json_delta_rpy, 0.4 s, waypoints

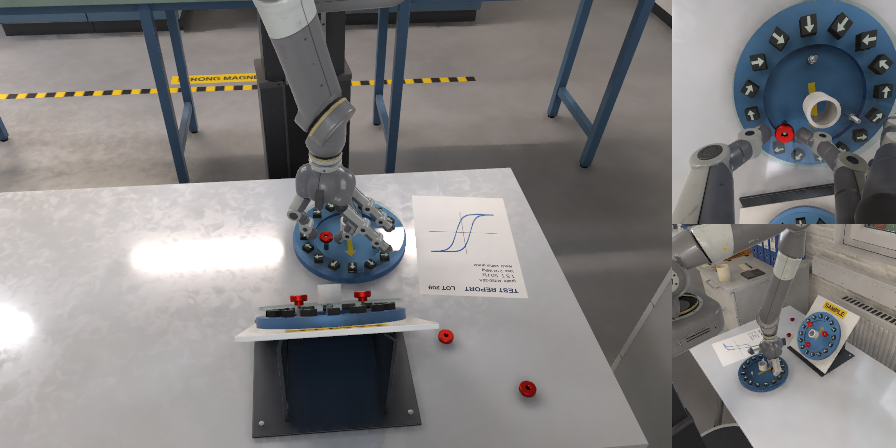R 362 -31 795, 0 0 -100, 38 92 0, 33, tips 0 -29 176, 30 124 157, 0 27 178, -30 125 157. Base. Camera 1176 -184 1600, -71 15 -69, 20 98 1

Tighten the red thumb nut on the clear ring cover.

{"arm": {"position": {"x": 0.1, "y": 0.2, "z": 0.1}, "rotation": {"roll": 0.0, "pitch": 0.0, "yaw": -0.2}, "grip": 0.15, "thumb": {"thumb_x": 0.0, "thumb_y": 5.0, "thumb_z": 0.0}, "index": {"index_x": 0.0, "index_y": -0.4, "index_z": 0.3}, "middle": {"middle_x": 0.0, "middle_y": -5.0, "middle_z": 0.0}, "ring": {"ring_x": 0.0, "ring_y": -0.5, "ring_z": 0.4}}, "base": {"forward": 0.1, "left": 0.0, "turn_left": 0.0}}
